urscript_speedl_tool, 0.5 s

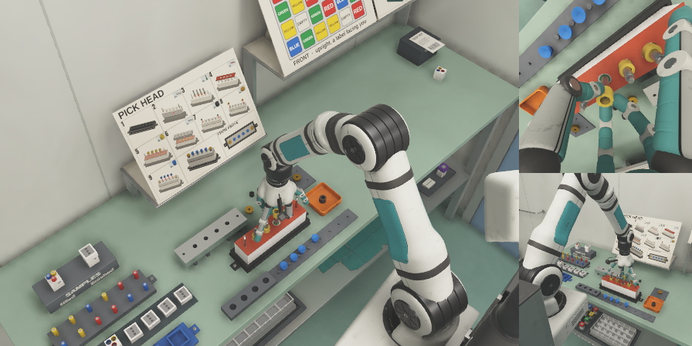R 46 1284 899, 0 100 0, -67 0 75, 16, tips 0 -15 145, 100 -33 140, 9 12 146, -10 14 146, -89 -29 145. Camera 1409, 0 78 63, 100 0 0

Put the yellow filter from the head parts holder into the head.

speedl(in_tool([0.000, 0.000, 0.065, 0.00, 0.00, 0.00]), a=5)
rq_move(253)
set_thumb([0.000, -0.004, 0.001])
set_index([0.000, 0.000, 0.000])
set_middle([0.003, 0.005, 0.003])
set_ring([-0.004, 0.003, 0.001])
set_little([0.000, 0.000, 0.000])
